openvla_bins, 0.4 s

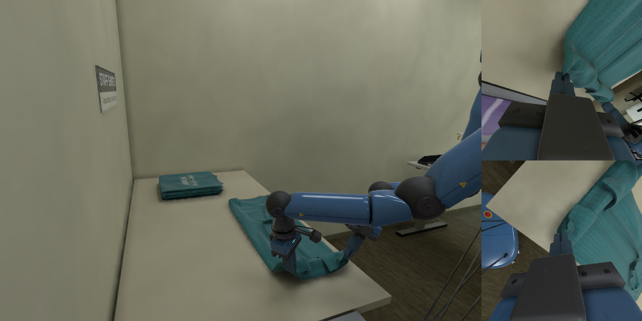R 362 306 827, -43 90 9, -89 -44 13, 3. L 151 321 751, 21 90 37, 59 -42 69, 4. Base. Camera 571, 3 -96 -27

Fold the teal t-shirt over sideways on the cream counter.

124 112 136 106 167 140 0 124 113 135 123 86 113 0 128 128 128
